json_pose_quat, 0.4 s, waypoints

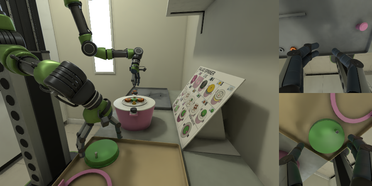R 510 -258 50, 0 0 -100, -64 -77 0, 116, tips 0 -67 145, 12 66 147, -12 66 147. L 459 336 114, 1 1 -100, -8 -100 -1, 33, tips 0 26 146, 12 -25 147, -12 -25 146. Base. Camera 727 -580 336, -24 93 -29, 97 25 -1
{"right": {"position": [0.510, -0.258, 0.050], "rotation": [0.000, 0.941, -0.337, 0.002], "gripper": 0.116, "thumb": [0.000, -0.067, 0.145], "index": [0.012, 0.066, 0.147], "middle": [-0.012, 0.066, 0.147]}, "left": {"position": [0.459, 0.336, 0.114], "rotation": [0.004, -0.999, 0.039, -0.005], "gripper": 0.033, "thumb": [0.000, 0.026, 0.146], "index": [0.012, -0.025, 0.147], "middle": [-0.012, -0.025, 0.146]}, "base": [0.000, 0.000, 0.000]}

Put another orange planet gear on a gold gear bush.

{"right": {"index": [0.012, 0.065, 0.147], "middle": [-0.012, 0.065, 0.147]}, "left": {"position": [0.402, 0.496, 0.056], "rotation": [0.010, -0.998, 0.057, 0.000]}}
